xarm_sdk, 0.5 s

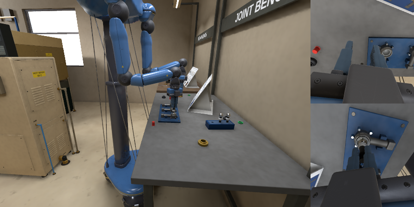R 388 -86 100, 0 0 -100, -79 -61 0, 11. L 383 241 147, 0 0 -100, 9 -100 0, 38. Base. Camera 568 -1009 424, -31 90 -31, 95 33 0
right.set_servo_cartesian([387.8, -86.0, 100.2, -179.8, -0.1, -52.5])
right.set_gripper_position(101)
left.set_servo_cartesian([382.7, 241.1, 147.5, 179.9, -0.2, 4.9])
left.set_gripper_position(342)
base.move(0.0, 0.0, 0.0)

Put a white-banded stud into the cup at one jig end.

right.set_servo_cartesian([388.1, -86.1, 92.1, -179.9, 0.0, -52.5])
right.set_gripper_position(255)
left.set_servo_cartesian([382.5, 241.1, 147.3, 179.9, -0.2, 4.9])
